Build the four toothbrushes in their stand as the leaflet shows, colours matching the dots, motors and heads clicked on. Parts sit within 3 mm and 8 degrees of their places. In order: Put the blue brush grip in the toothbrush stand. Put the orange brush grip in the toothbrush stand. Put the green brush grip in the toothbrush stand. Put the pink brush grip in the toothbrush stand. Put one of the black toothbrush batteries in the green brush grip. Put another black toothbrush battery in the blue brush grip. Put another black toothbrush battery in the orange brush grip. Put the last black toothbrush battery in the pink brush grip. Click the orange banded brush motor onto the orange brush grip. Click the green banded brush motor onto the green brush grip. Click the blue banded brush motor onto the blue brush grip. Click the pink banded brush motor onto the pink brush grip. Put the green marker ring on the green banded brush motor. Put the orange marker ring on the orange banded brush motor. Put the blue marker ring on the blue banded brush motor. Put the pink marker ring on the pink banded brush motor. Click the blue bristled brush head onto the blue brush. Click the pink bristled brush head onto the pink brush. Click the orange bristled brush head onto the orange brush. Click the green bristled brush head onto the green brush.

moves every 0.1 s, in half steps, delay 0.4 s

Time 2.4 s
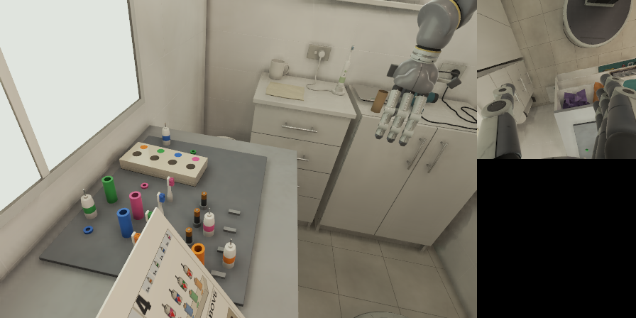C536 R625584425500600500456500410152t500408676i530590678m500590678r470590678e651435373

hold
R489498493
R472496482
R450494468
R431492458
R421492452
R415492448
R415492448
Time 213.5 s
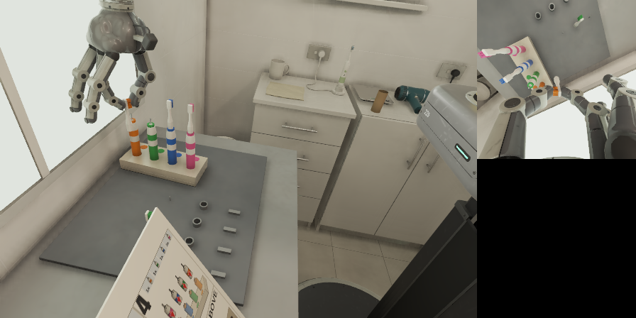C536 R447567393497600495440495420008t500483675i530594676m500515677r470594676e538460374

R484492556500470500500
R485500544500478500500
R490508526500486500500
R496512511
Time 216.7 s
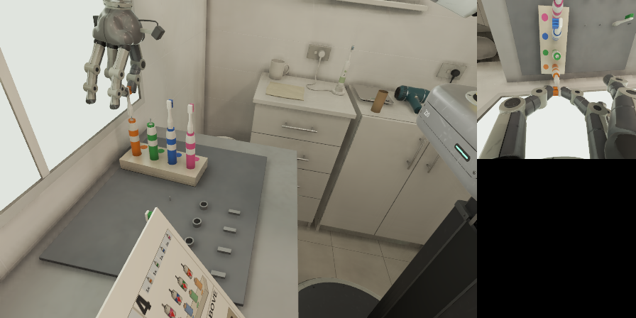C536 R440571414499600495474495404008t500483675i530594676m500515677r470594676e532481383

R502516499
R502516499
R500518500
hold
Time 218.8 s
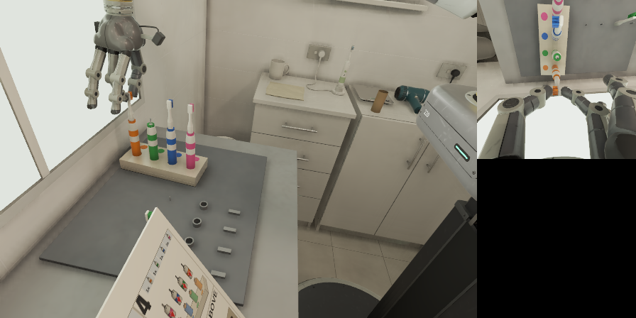C536 R440572414498600495473495404015t500480676i530594676m500518678r470595676e532480383

R524508445500534500500i500511492r500509493
R525514445499536498500i500508494r500504496
R525520443499536498500r500505496
R525524443500536500500i500501499
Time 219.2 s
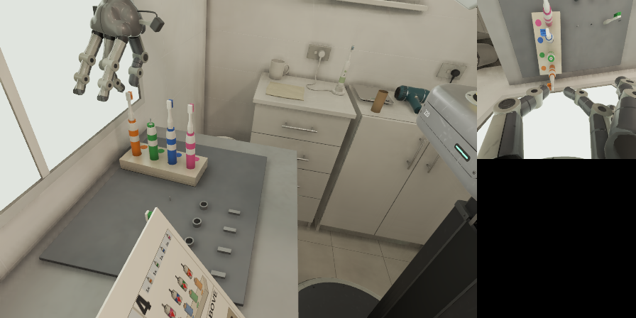C536 R442566409498600495463495407026t500474676i530613666m500524678r470615665e534472381

R525526443500536500500r500504496
R525528443500536500500r500501498
R525530443500536500500i500502498
R525532445500536500500
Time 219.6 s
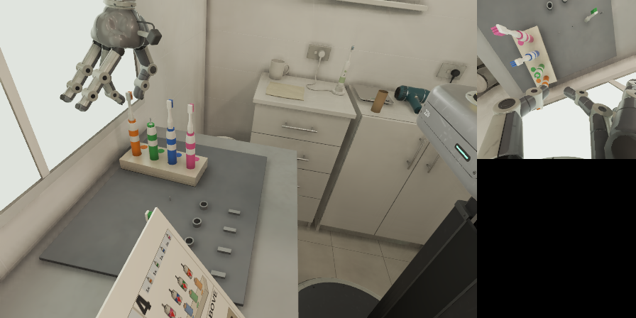C536 R448570395497600496437495423026t500474676i530624657m500524678r470622659e538460373

R525532443498536501500r500501500
R525534443498536501500r500500501
R525534443500536500500r500500501
R523536444500534500500e493496450
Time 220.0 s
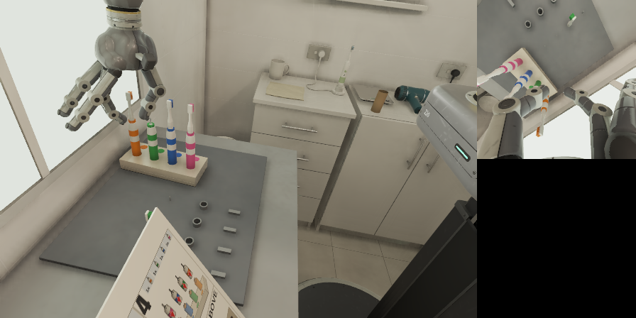C536 R453575384496600497420495441026t500474676i530622659m500524678r470624657e539456368

R525536443500534500500e493498450
R525538443500536500500
R525538445500536500500r500501499
R525540445499534498500
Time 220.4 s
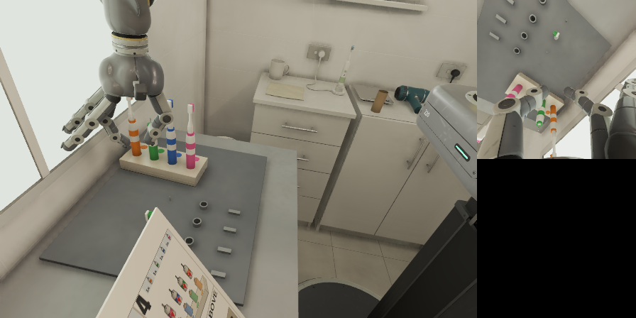C536 R458583372495600498406494466026t500474676i530623659m500524678r470625657e538453360

R522538446500534500500
R520534452500530500500
R516526462500522500500r500502498
R511520475500516500500
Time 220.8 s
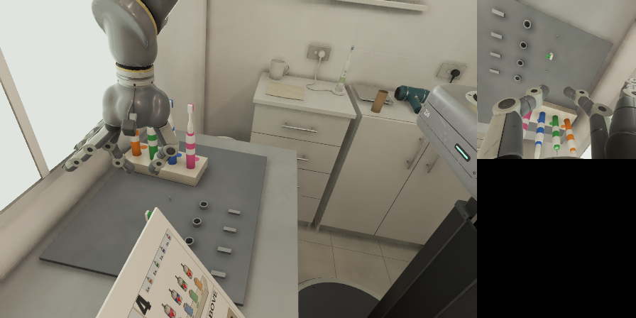C536 R464592358495600500400495496026t500474676i530623659m500524678r470624658e536454347

R505516487
R503512497
R500506500
hold
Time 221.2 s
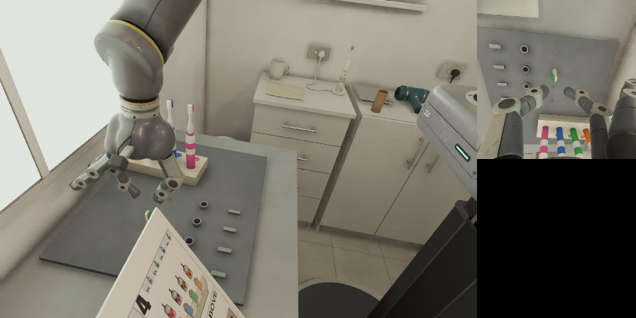C536 R467599348495600501402495517026t500474676i530623659m500524678r470623658e535455339

hold
R500508500
R500516500
R501524502
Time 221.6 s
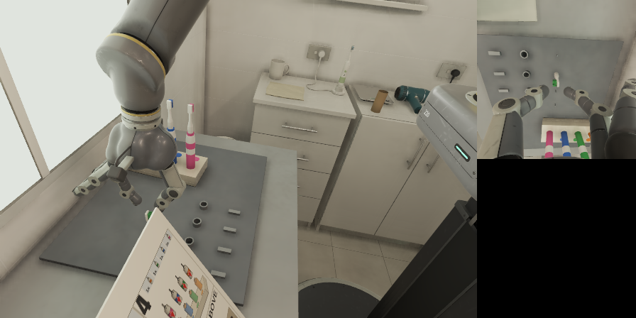C536 R468601347495600501402495519026t500474676i530623659m500524678r470623659e534456339

R501528502
R500528500
R498524501
R500520500
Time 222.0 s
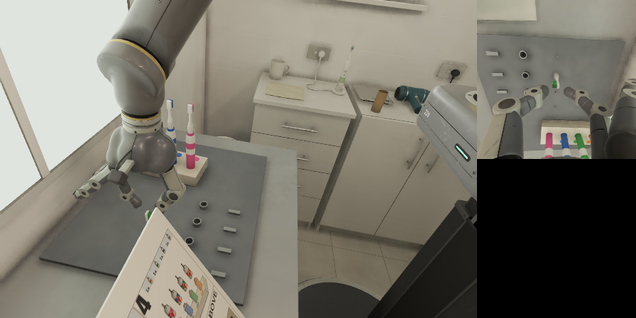C536 R468604347495600501402495518026t500474676i530623659m500524678r470623659e534458339

R500512500
hold
hold
hold
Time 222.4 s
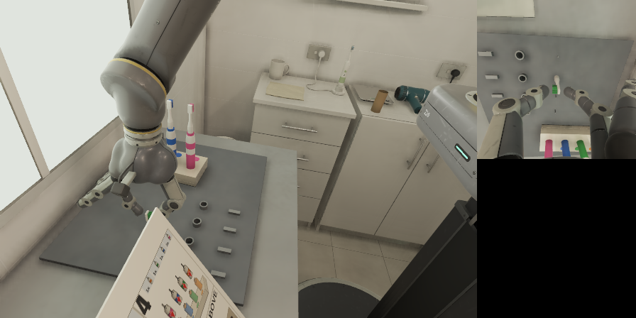C536 R468610347495600501402495518026t500474676i530623659m500524678r470623659e531462339

Rt500504500i500502498m500495500r500502498
hold
Rt500504500m500495500
Rt500504500m500495500
R500502500t500504500m500495500
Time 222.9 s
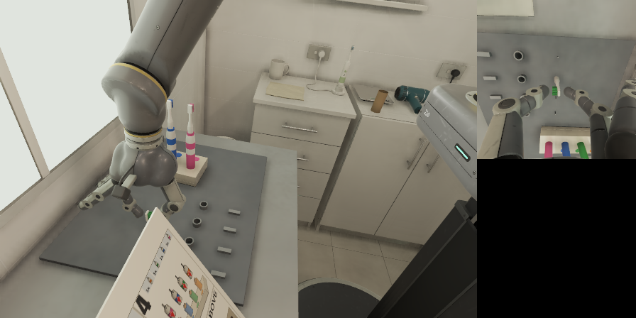C536 R468611347495600501402495518025t500475676i530623659m500523678r470623659e531463339

Rt500504500m500495500
R500500500t500504500m500495500
Rt500503499m500494498r500502498
Rt500510496i500499500m500482492r500499501
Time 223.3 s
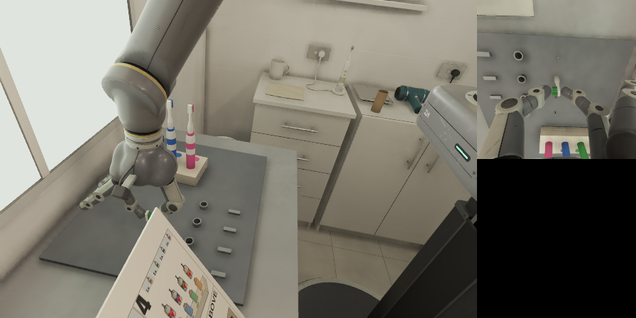C536 R468611347495600501402495518014t500479676i530622660m500517678r470622659e530463339

Rt500517492i500496504m500472485r500495504
R500490500t500519491i500493506m500470484r500492506
R500472500t500520491i500493505m500470484r500491507
R501448502i500493505r500492506
R499424507500496500500i500493505r500492505
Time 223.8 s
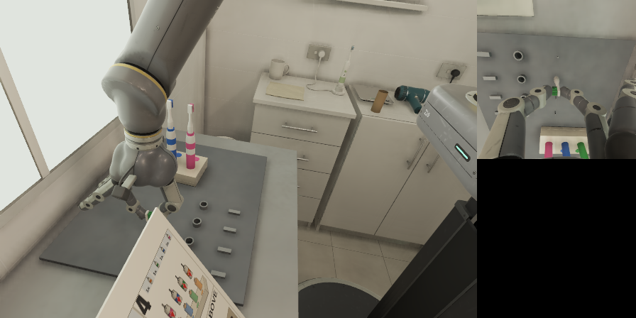C536 R468611347495600501402495518010t500481676i530620662m500514678r470621661e530463339

R496412520500488500500i500493505r500495503
R493412534500478500500r500496502
R490422546499470498500i500498501r500494503
R488436551501466497500
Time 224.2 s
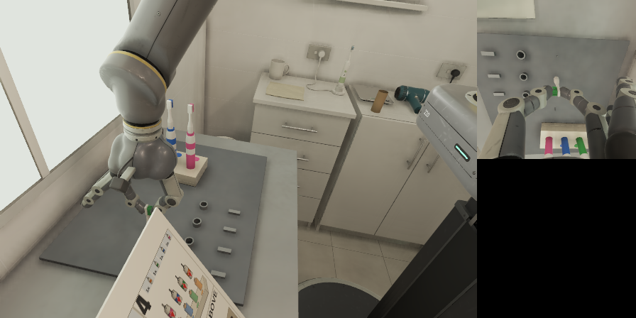C536 R468602348495600501402495518008t500482675i530611668m500514678r470611668e535455340

R488450551499464498500i500502499r500493504
R488458551500464500500i500498501r500494503
R489464553500466500500
R489470553500466500500i500498501r500497501
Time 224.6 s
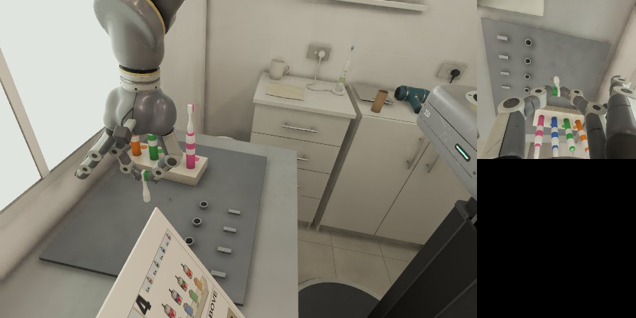C536 R467586354494600500400494503008t500482675i530606672m500514678r470605671e541448345

R488474551500466500500i500498501r500497501
R488478551500466500500
R490480551500464500500i500497501
R488480551500464500500
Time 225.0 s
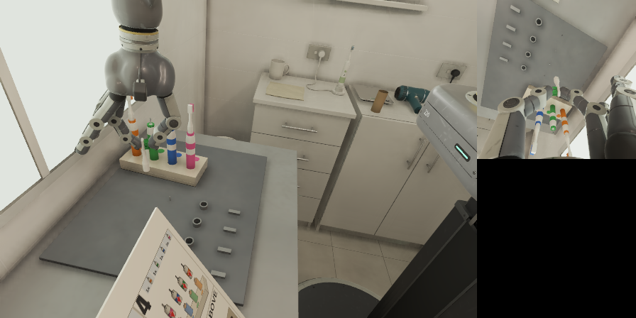C536 R464575367495600498404494472008t500482675i530604672m500514678r470597675e544445356

R489482553502466499500i500497501
R489484553500466500500i500496502
R488486551500466500500i500495502
R488488551500466500500
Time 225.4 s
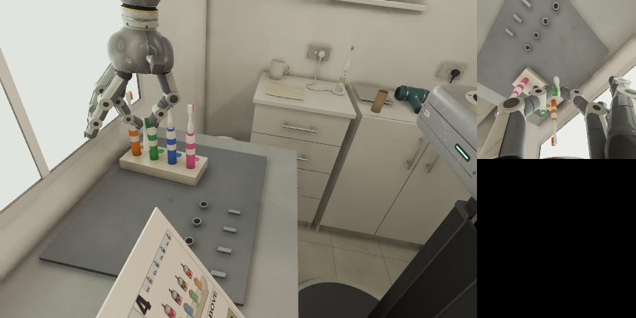C536 R462571377495600497413494450008t500482675i530603673m500514678r470595676e545446362

R488490551500466500500i500496501
R488490551500466500500
R490492551500466500500
R490494551500466500500
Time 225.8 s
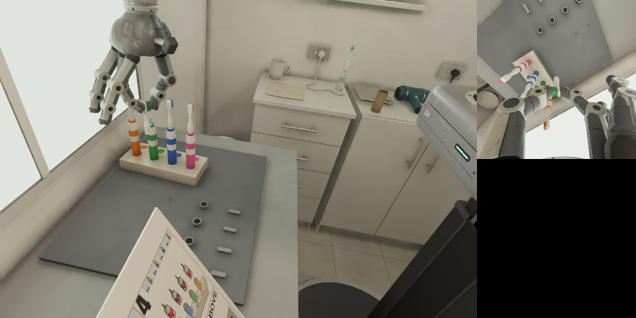C536 R459567390496600496432495427008t500482675i530597675m500514678r470595676e545450372

R489494549500466500500
R489496544500470500500
R491500535501476502500
R496508521503486501500
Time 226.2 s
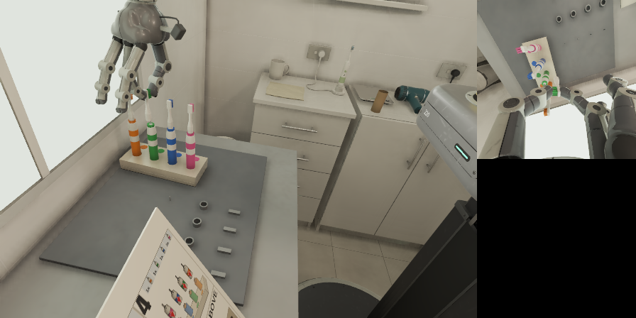C536 R457565401498600495454494411008t500482675i530594676m500514678r470595676e544455379

R498510510502494499500
R499512503500498500500
R498508501
R500502500
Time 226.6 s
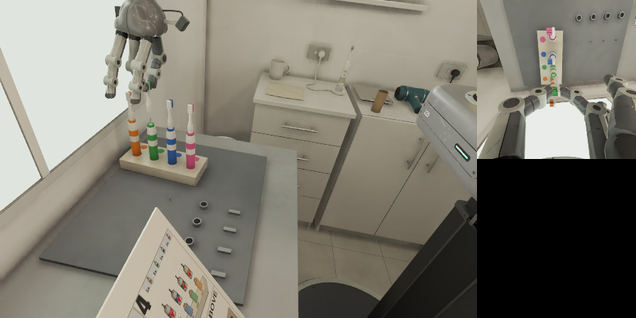C536 R455564409498600494473494404008t500482675i530594676m500514678r470595676e543459383

hold
hold
hold
hold
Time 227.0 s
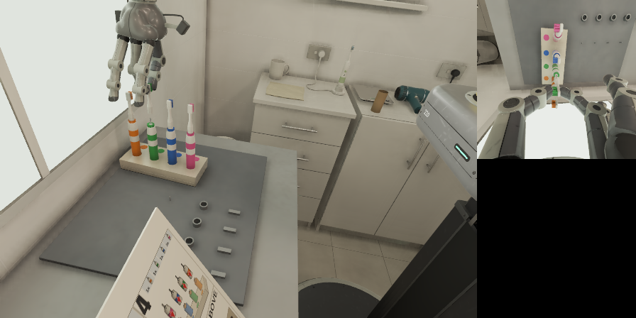C536 R455567411499600495476495403008t500482675i530594676m500514678r470595676e542461384

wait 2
R499504498
R497508499
R497512499
R498512501
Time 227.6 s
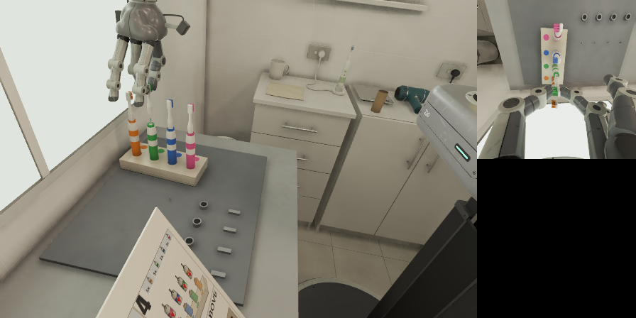C536 R455567411498600495475495403008t500482675i530594676m500514678r470595676e542461384

R500508500
R500506500
R502506499
R500506500
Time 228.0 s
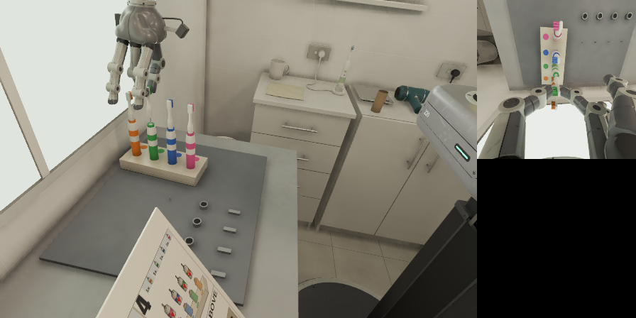C536 R454569411499600495475495403008t500482675i530594676m500514678r470595676e542462384

R500504500
R500504500
hold
hold
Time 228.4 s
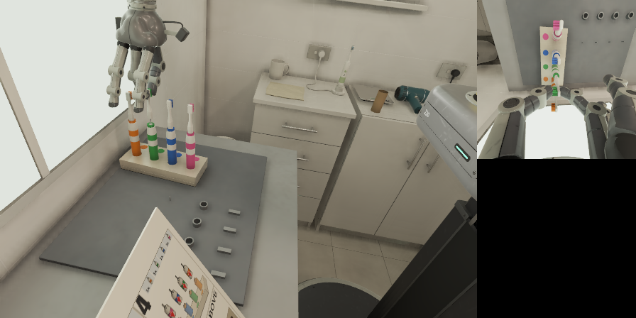C536 R454570410498600495475495403008t500482675i530594676m500514678r470595676e541462384

R500500500
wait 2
R500506500
R500512500
R500516500
R502518499
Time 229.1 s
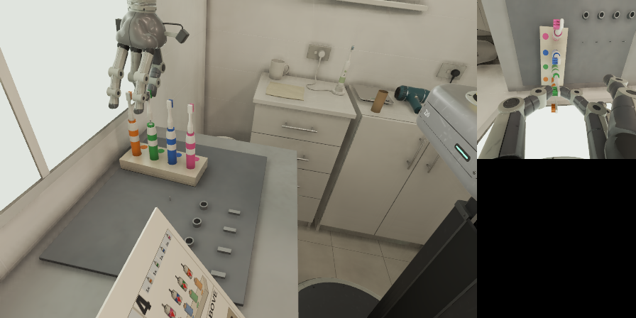C536 R454571410498600495475495403008t500482675i530594676m500514678r470595676e541463384

R502516499
R500514500
R500516500
R500518500
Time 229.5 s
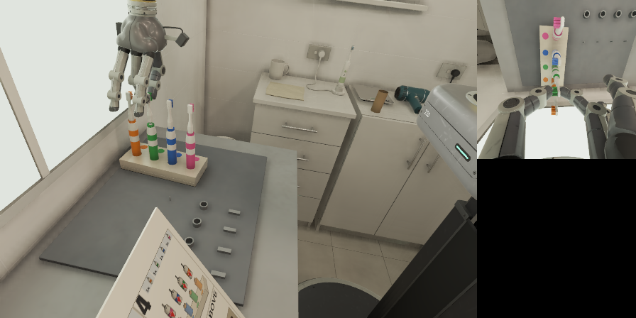C536 R454573410498600495475495403008t500482675i530594676m500514677r470595676e541464385

hold
hold
R502508499
R502504499
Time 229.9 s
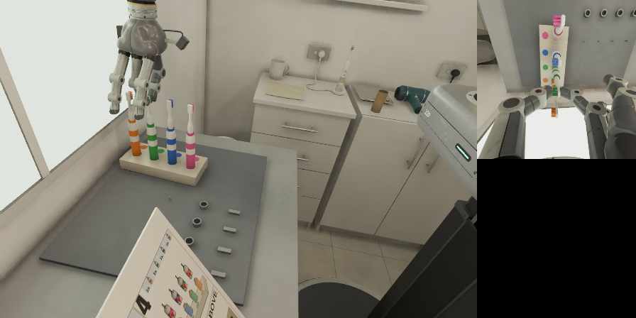C536 R454575411498600495475495403008t500482675i530594676m500514677r470595676e540465385

R502502499
hold
R500500500
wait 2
Rt500510496m500484493
